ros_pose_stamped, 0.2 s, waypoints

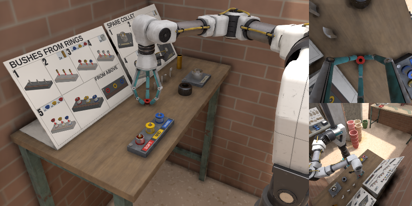R 569 -87 16, 0 0 -100, -57 82 0, 26, tips 0 -20 199, 17 10 200, -16 10 200. Base. Camera 15 610 573, 50 -68 -54, -80 -60 0
pose: {position: {x: 0.5689, y: -0.0874, z: 0.0160}, orientation: {x: -0.301, y: 0.953, z: -0.001, w: 0.000}}
gripper: {position: 0.0262}
thumb: {thumb_x: 0.0000, thumb_y: -0.0196, thumb_z: 0.1992}
index: {index_x: 0.0168, index_y: 0.0103, index_z: 0.2002}
middle: {middle_x: -0.0162, middle_y: 0.0101, middle_z: 0.2001}
base: {forward: 0.0000, left: 0.0000, turn_left: 0.000}

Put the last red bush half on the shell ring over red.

pose: {position: {x: 0.5677, y: -0.0865, z: 0.0283}, orientation: {x: -0.297, y: 0.955, z: 0.000, w: 0.000}}
gripper: {position: 0.0116}
thumb: {thumb_x: 0.0000, thumb_y: -0.0143, thumb_z: 0.1977}
index: {index_x: 0.0106, index_y: 0.0055, index_z: 0.1983}
middle: {middle_x: -0.0096, middle_y: 0.0067, middle_z: 0.1983}
base: {forward: -0.0001, left: 0.0001, turn_left: 0.000}
